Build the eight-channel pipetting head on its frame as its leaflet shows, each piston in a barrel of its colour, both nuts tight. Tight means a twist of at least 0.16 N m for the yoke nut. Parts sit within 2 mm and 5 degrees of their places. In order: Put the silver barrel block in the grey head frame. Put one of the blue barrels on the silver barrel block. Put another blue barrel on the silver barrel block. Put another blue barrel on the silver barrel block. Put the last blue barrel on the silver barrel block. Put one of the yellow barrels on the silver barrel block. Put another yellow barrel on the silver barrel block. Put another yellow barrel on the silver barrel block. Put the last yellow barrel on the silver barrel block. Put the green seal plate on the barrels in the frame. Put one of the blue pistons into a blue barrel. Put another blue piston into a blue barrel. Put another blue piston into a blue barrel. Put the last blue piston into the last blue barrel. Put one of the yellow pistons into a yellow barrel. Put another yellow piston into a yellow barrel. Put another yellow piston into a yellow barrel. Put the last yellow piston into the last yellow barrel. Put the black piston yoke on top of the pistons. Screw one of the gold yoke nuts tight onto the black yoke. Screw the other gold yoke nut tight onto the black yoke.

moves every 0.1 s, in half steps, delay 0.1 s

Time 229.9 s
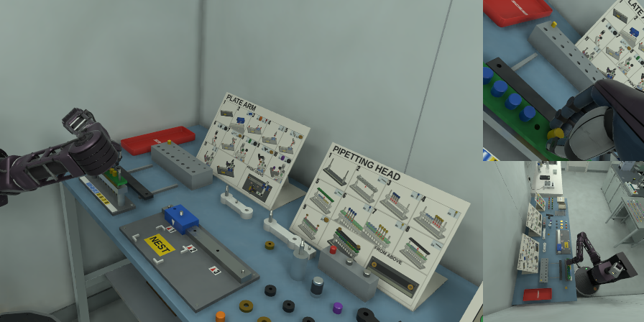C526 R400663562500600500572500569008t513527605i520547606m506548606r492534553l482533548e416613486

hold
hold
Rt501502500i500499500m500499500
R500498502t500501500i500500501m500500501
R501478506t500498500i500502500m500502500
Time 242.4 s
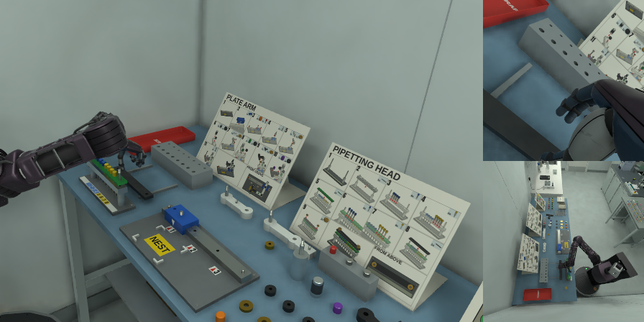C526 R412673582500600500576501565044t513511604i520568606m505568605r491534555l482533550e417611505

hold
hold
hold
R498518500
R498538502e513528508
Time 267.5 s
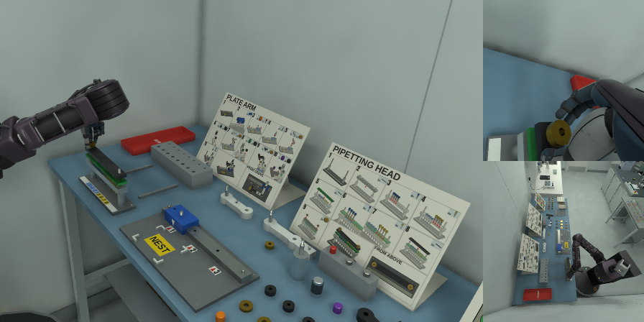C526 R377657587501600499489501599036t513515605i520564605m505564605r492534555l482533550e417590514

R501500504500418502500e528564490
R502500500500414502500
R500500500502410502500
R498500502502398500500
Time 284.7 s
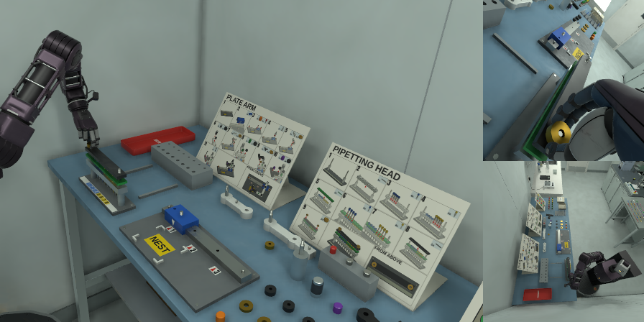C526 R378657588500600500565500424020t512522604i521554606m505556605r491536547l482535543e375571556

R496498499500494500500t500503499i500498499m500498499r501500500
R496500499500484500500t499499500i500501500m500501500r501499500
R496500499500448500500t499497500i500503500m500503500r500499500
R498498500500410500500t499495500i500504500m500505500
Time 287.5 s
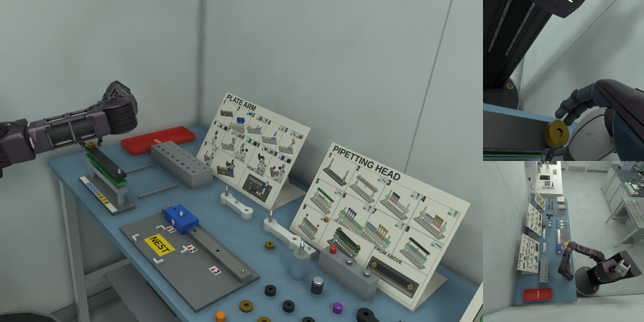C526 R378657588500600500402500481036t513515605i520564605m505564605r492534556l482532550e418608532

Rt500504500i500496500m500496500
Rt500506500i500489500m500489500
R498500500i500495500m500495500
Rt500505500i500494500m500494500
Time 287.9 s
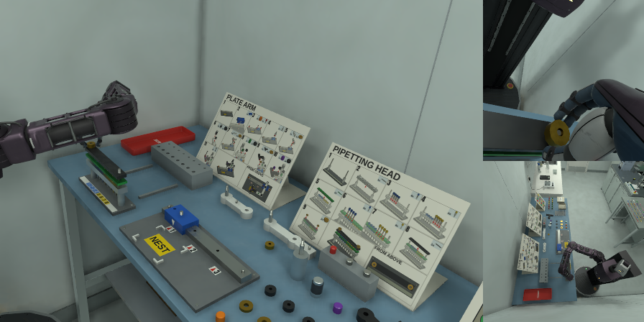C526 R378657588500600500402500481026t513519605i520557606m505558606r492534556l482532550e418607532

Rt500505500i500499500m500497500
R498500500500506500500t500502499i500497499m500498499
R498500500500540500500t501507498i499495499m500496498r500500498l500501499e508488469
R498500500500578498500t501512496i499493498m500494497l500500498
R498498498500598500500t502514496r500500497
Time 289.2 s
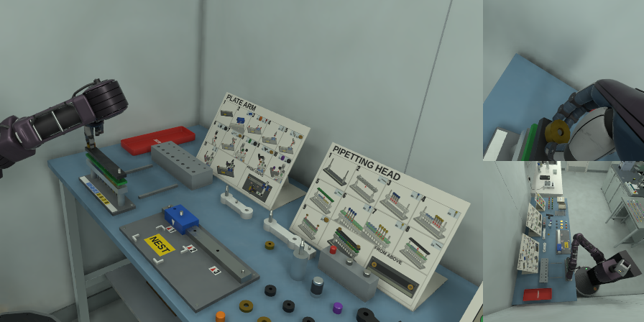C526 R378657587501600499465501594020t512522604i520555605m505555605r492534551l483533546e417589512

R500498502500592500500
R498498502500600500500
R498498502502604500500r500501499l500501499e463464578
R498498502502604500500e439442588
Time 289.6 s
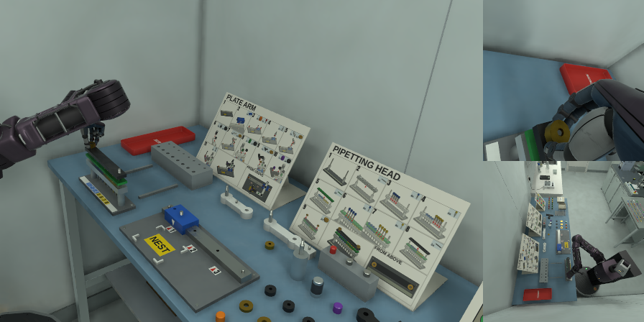C526 R378657588500600499525501597020t513522604i520555605m505555605r492534549l482533544e416590519

R498498500500606500500e406414592
R498500500498606500500e379406586
R498498500500582498500r499501499l500501500e403434561
R498498500500544498500
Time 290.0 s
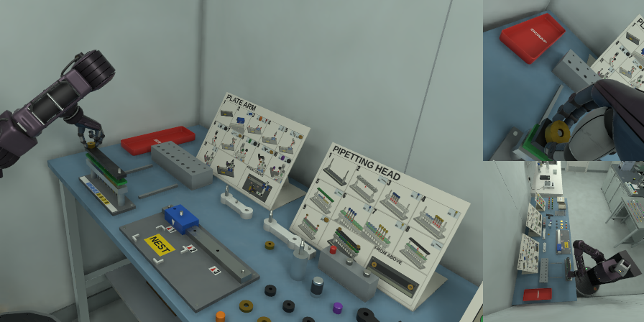C526 R378657588499600500583501556020t512522604i520554605m505555605r492534548l482534543e400575536

hold
Rt503511497i499495498r500501499l500501499
Rt502509498i500496499m499495498
Rt501507498i500497499m500496498
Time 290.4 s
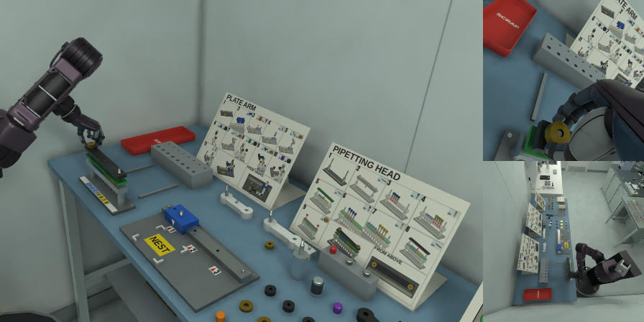C526 R378657588500600500592500539020t513522604i520554605m505555606r491536547l482535543e394572540

R498498500500496500500t500502500i500499500m500499500l500499501
R498498500500482500500t500499500i499501500m500501500r500499501
R498498500500448500500t500497500i499503500m500504500
R496500499500412500500t500495500i500506500m500506500e568530433
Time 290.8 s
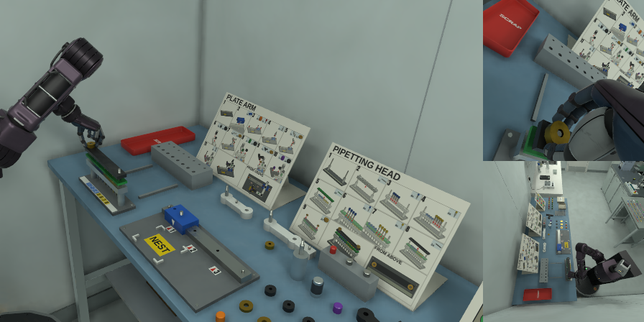C526 R378657588500600500590500543022t513520605i520555605m505556606r492536547l481535543e395572539

R496500497500394500500t499493500i500508500m500508500r500498502l501499503e603572412
R498500498500390500500t499496500r500499505e604594404
R502500500500390500500m500503500r500499504e586592405
R500500502500392500500r500500503l500499504
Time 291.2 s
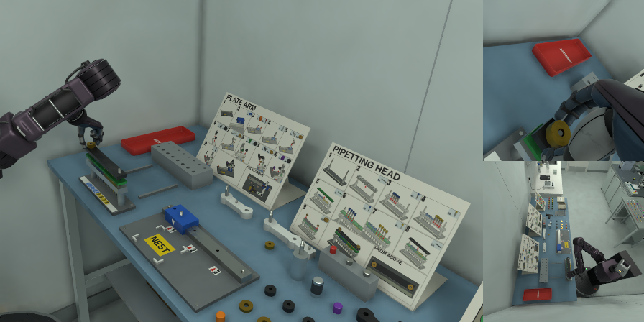C526 R378657587500600499544501590036t512514605i520563605m505563606r492534550l482534545e411583524

R498500500500400500500t500501500r500500502
R498498500502408502500l500500503
R498498502504430503500r500500502e513528478
R497498504504464503500r500500502
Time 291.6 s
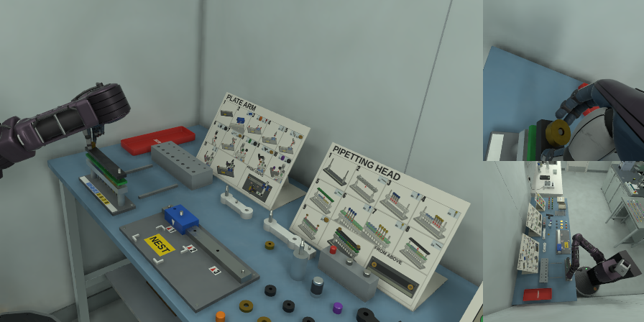C526 R378657587501600498476502597036t512515605i520564605m505564606r492534553l482533549e418592512

hold
R498498502500498500500
hold
R498500500
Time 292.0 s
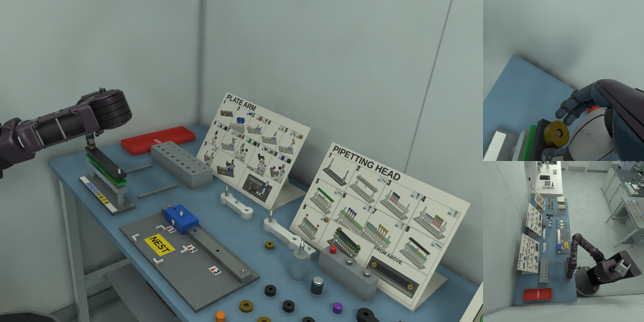C526 R378657588500600500461500592036t512515605i520564605m505564606r492533555l482533550e419595511

hold
hold
hold
R498502498
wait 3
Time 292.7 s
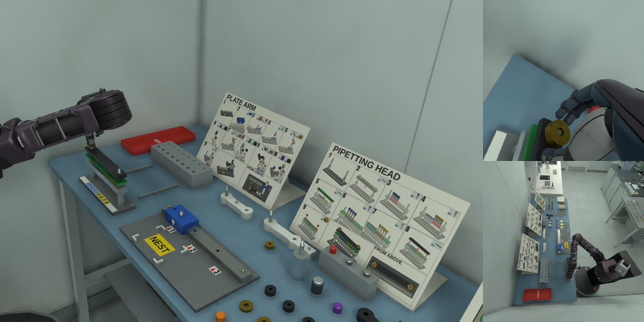C526 R378657587500600500461500592036t512515605i520564605m505564606r492533555l482533550e419595511

R496498501t500505500i500495500m500494500
hold
Rt500505500i500495500m500494500
Rt500505500i500495500m500494500
Rt500505500i500495500m500494500
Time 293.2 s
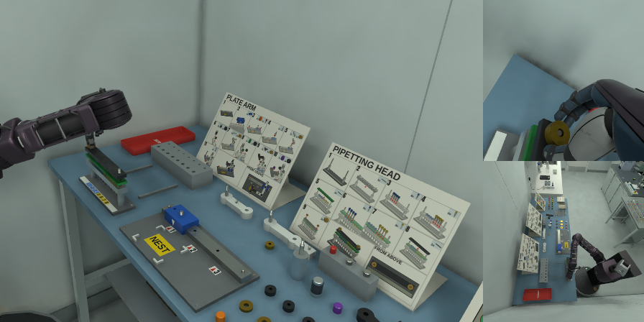C526 R378657588500600500461500592027t512519605i520559605m505559606r492533555l482533550e419595511

Rt500500499i500495500m500494500
Rt500499500m500499499
R498500500500504500500t501511497i499495498m500494497
R498500498500518500500t502522493i499492497m500490495r500500498l501500498e505510497
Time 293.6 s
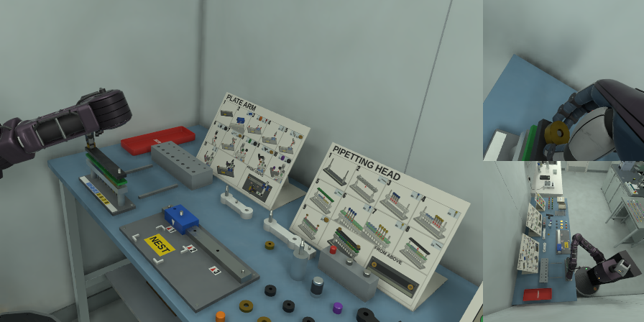C526 R378657588500600500461500592023t513520605i520555606m505555606r492533555l482533550e419595511

R496498497500532500500t503529489i498488496m499486494
R496498499500540500500t503527490r500500497
R494498501500542500500i498488496l500500498
R494498501500540500500r500500498
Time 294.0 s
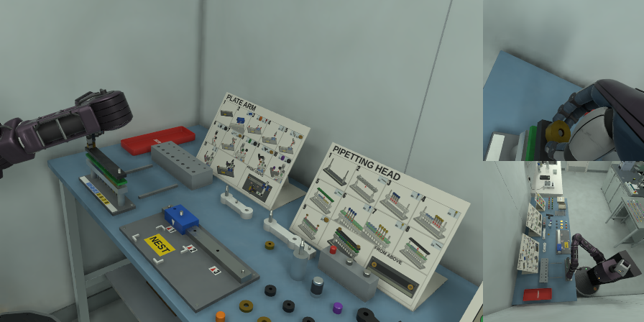C526 R378657587500600500478500598019t513523604i520554605m505555605r492533553l482533548e420595511

R496498501500540500500r500500498l500500498
R496498501498542500500
R496498501498542500500r500500498l501501498
R496498501500540500500
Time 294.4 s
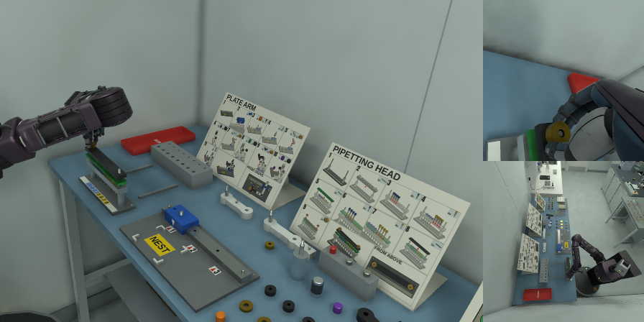C526 R377657588500600500507500600019t512523604i519554605m504555605r492533551l482533546e419594515

R496498501500540500500
R496498501500542500500r500501498l500500498
R496498501500542498500e479474535
R496498501500542498500
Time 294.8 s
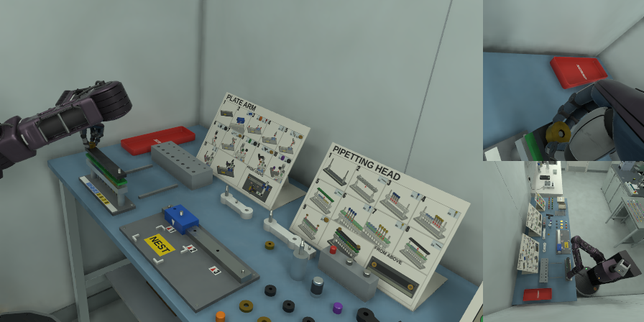C526 R377657588499600500534500594019t512523604i519554605m504555605r492534549l483534544e417592521

R496498501498540500500e475472537
R496498501498540500500e467462536
R496498501500542500500t505526490r499501499l500501500e455448536
R498498502500542500500e447444535
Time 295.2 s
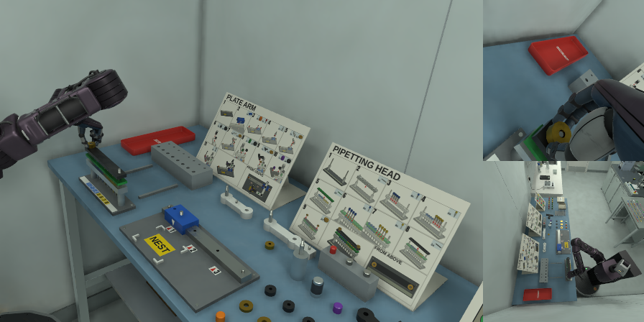C526 R377657588500600500559500581019t510523604i519553605m504555606r492534548l482534543e411586529

R498498500500540500500e453456532
R498498500498526500500
Rt509526491m500484493r500501500
hold
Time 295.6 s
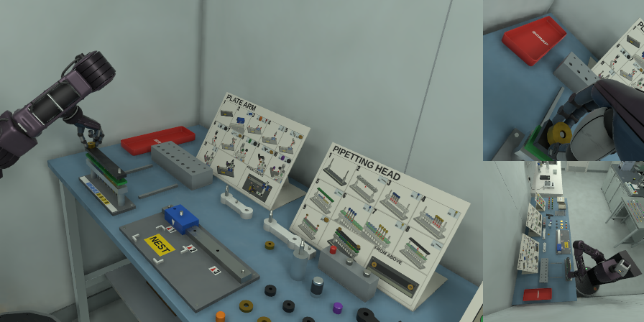C526 R377657588500600500577500564018t508523604i520552605m505556606r491535547l482535543e403578535

Rt510526490
hold
hold
hold
Rt510526490
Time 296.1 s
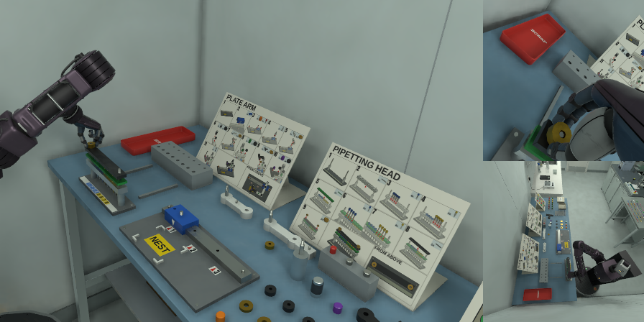C526 R377657588500600500578501563018t509523604i520552605m505556606r491536547l482535543e403578535

R498496500
hold
hold
R496496499500514500500e480484509
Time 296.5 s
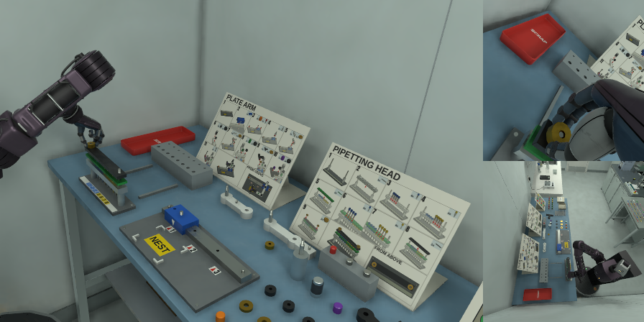C526 R377657588500600499577501563018t511523604i520553605m505556606r491536547l482535543e403578535

R496498499500524500500e463470517
R496498499500530500500e453464522
R498496498500530498500e455468518
R498496498500520498500
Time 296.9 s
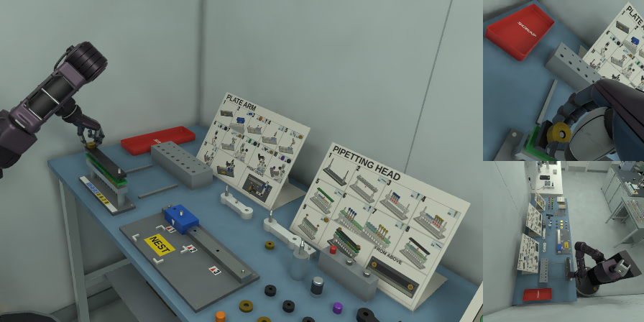C526 R377657588499600500586501551018t511523604i520552605m505556606r491536547l482535543e397574538

hold
Rt510526490m499483492
R498498498500502500500
hold
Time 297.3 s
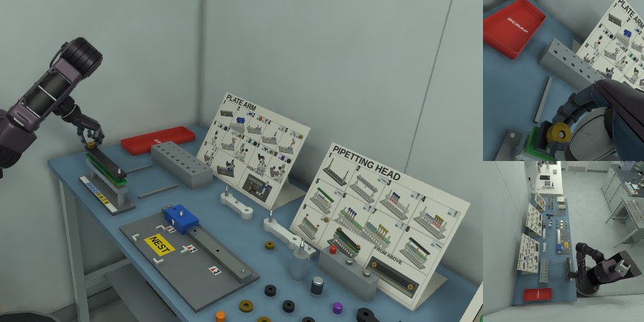C526 R377657588500600500589500546018t511523604i520552605m506556606r491536547l482535543e394572539

R498496498500508500500
R498496498500520500500
R498498498500528500500e475490517
R496498497500530500500e461480517
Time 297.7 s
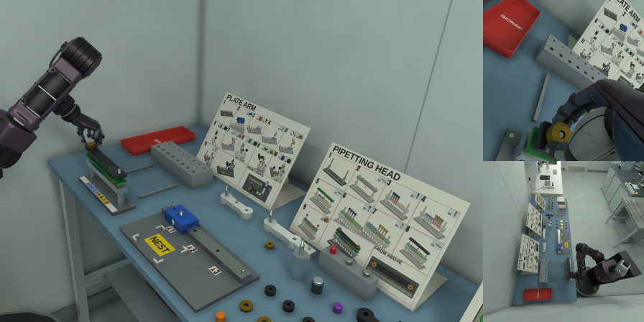C526 R377657588500600500592501539019t512523604i520552605m506556606r491536547l482535543e393572540

R497496495500526500500
Re481490507
R499498496
hold
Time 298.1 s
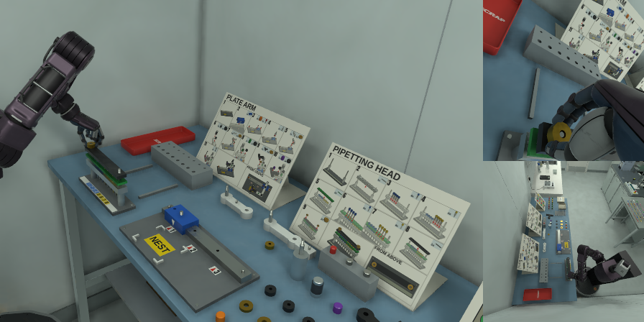C526 R377657588499600500596501526019t512523604i520552605m506557606r491536547l482535543e388569543

hold
R499498496500514500500
R499498496500526500500
R499498496500532500500
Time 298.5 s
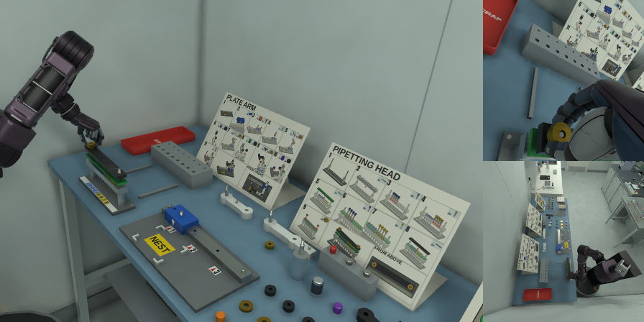C526 R378657588499600500598501519019t511523604i520552605m506557606r491536547l482535543e387569544

R499498494498530500500t511526489i498491497m498481491
R497498492498520500500t502520491
Rt494517493i499491497m499483494
Rt492506498
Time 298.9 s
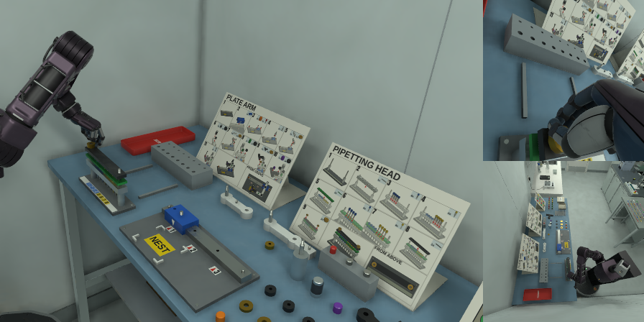C526 R379657589499600500600501505000t524542597i519548604m504554605r491536547l482535543e385569546

Ri499492497m501485494
Rt492507497i498491497m500483493
Rt493504499i499493498m499486494
Rt491491504i500503501m499497498r500500502l500500502
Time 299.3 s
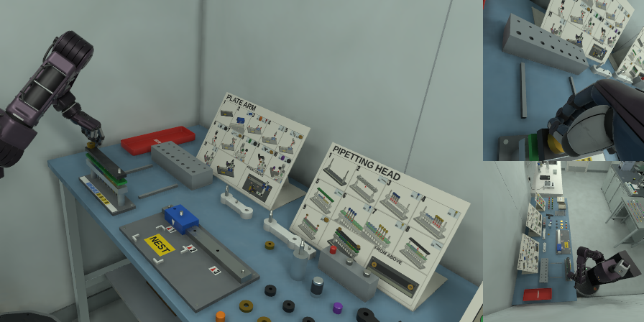C526 R379657589500600500600500505000t524543598i519548604m507554606r491536547l482535543e385569546

R491498489500498500500t492475506i501513501m499508499r500498507l500499503
R491498489500494500500t491471506i501513501m500512499r500499505l501498506
Rt489465506i500516501m500513500
R491504491498494500500t487462505m500508500r500500502l500499503
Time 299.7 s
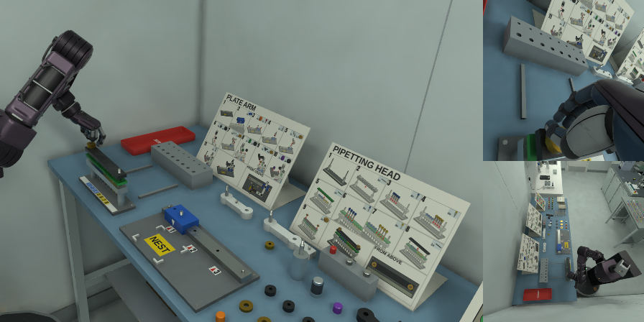C526 R378657588500600500600500507028t521522604i521561605m506564605r491534553l482533548e385569545

Rt487480500i499505500m500502500
Rt496498500r500500502l500500501
Rt499506500
Rt502508500r500500501
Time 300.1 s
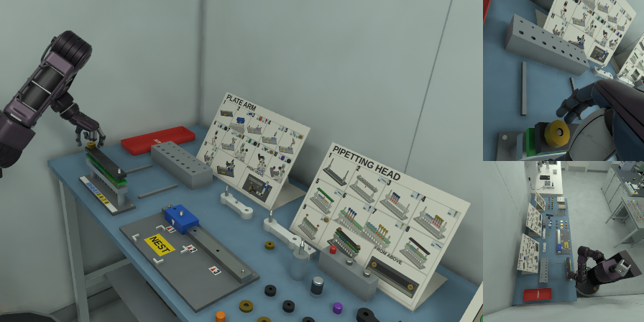C526 R378657588500600500600500509047t511507604i520566605m506567605r491534555l482533550e385569545

hold
R498486498
R503462496500498500500
R523452483500490500500e508470443
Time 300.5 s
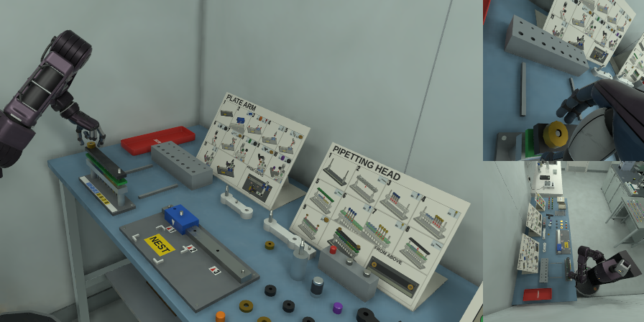C526 R378655588500600500600500509042t512512604i520566605m506567605r491534555l482533550e385569545

R554464459500478500500e535474412
R579478440500468500500e562492388
R588490434500462500500e585516371
R581496439500464500500e589542373
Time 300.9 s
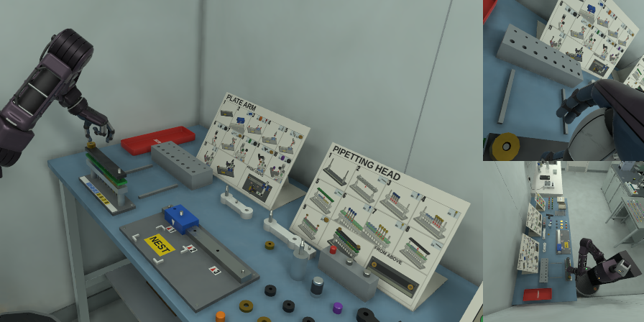C526 R390649579500600500597500525042t512512604i520566605m506567605r491534555l482533550e392564529

R564500450500472500500e578556390
R539500469500482498500e553550425
R516500486
hold
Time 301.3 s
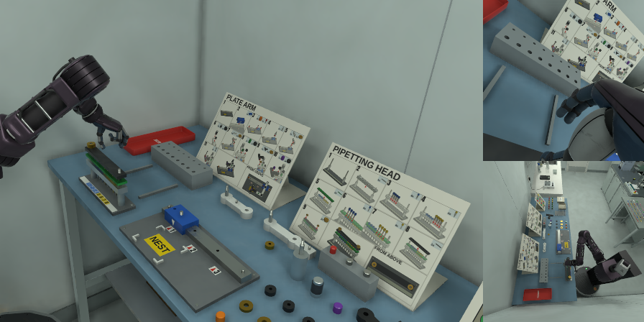C526 R401649570499600500591500542042t512512604i520566605m506567605r491534555l482533550e407574506

R498498502498500500500
hold
hold
hold
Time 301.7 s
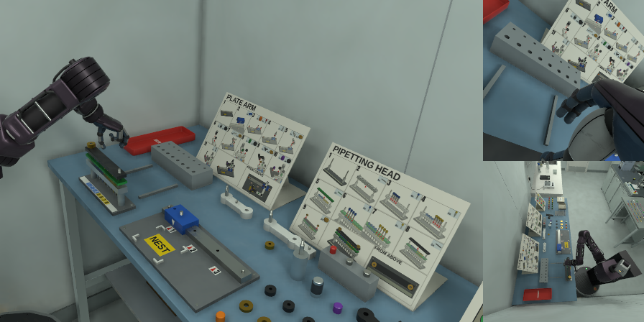C526 R402649570500600500591501543042t512512604i520566605m506567605r491534555l482533550e408575505

hold
R497500504
hold
hold
hold
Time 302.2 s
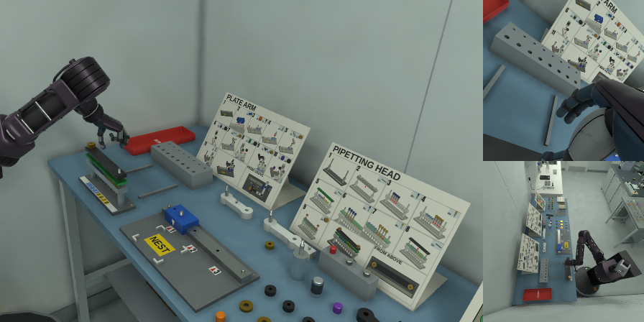C526 R402649570500600500591501542042t512512604i520566605m506567605r491534555l482533550e408575506

hold
B499495503
B497487507
B495477511
B493468514
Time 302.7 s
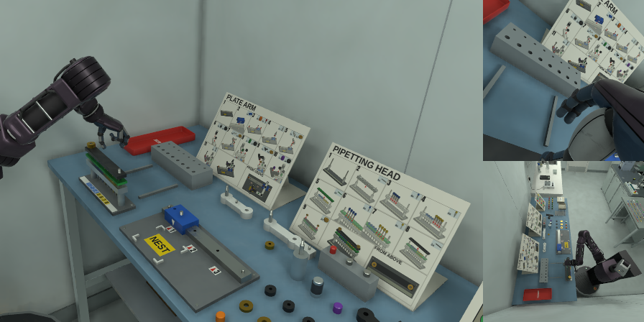C526 R402649570500600499590500543042t512512604i520566605m506567605r491534555l482533550e410575505

B492459518
B491452521
B490447524
B489443526
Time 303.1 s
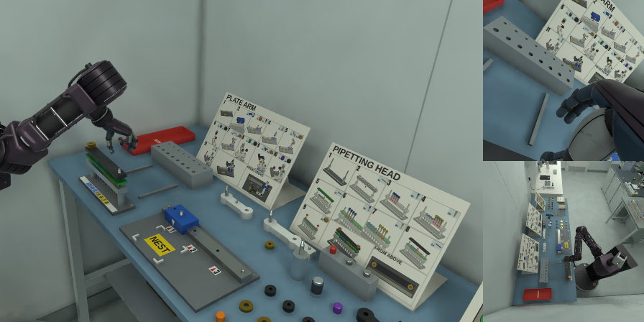C526 R412649563500600500588500548042t512512604i520566605m506567605r491534555l482533550e422575498

B488440527
B488439527
B488439528
B489442527
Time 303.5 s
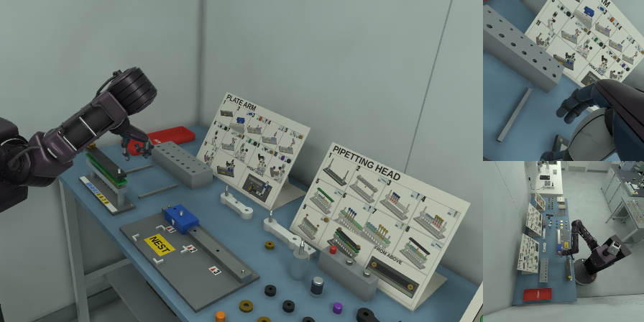C526 R426649553500600500584501555042t512512604i520566605m506567605r491534555l482533550e442575490

B489446525
B490451522
B491456520
B493464516
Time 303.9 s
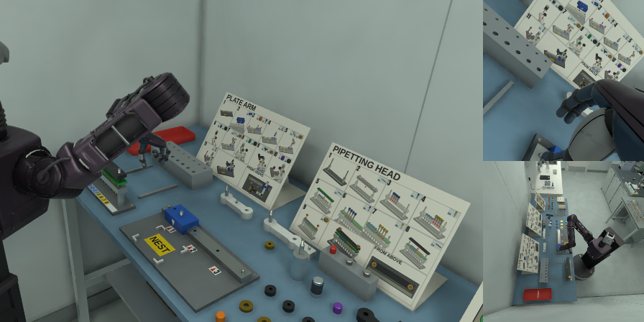C526 R440649545500600500579501561042t512512604i520566605m506567605r491534555l482533550e460574484

B495473512
B497482508
B498492504
hold
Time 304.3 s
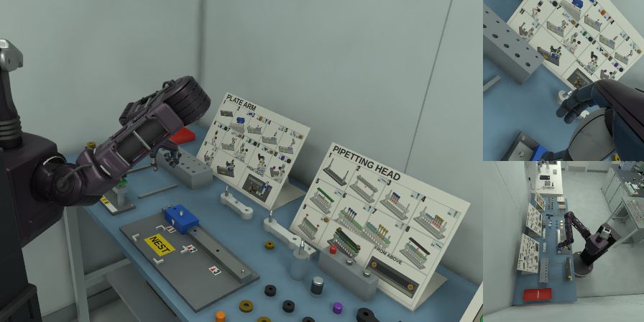C526 R448649542500600500577501564042t512512604i520566605m506567605r491534555l482533550e470574481

hold
hold
hold
hold
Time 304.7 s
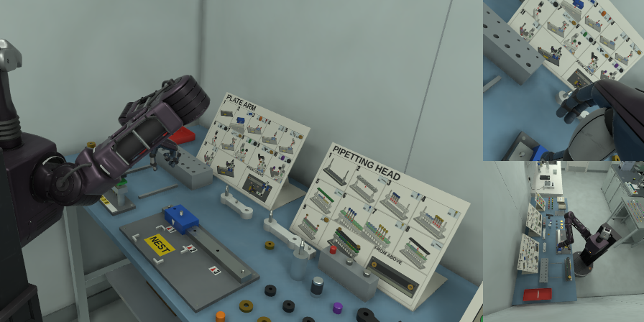C526 R447649542500600499577501564042t512512604i520566605m506567605r491534555l482533550e470574481

hold
hold
R525506497500492500500
R555514496500484500500e560568448
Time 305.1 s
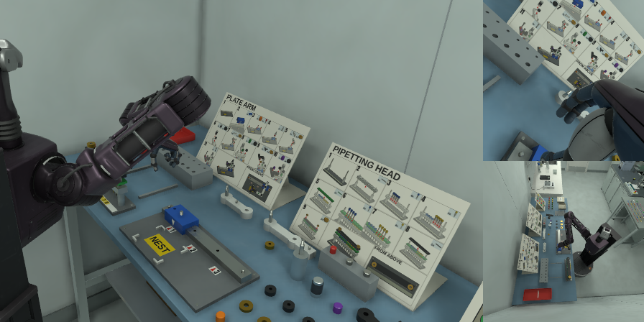C526 R448649542500600500577501564042t512512604i520566605m506567605r491534555l482533550e470575481

R584522494500476500500e584614423
R598526492500472500500e579638410
R602526490500470500500e558640405
R601526486500470498500e535632410
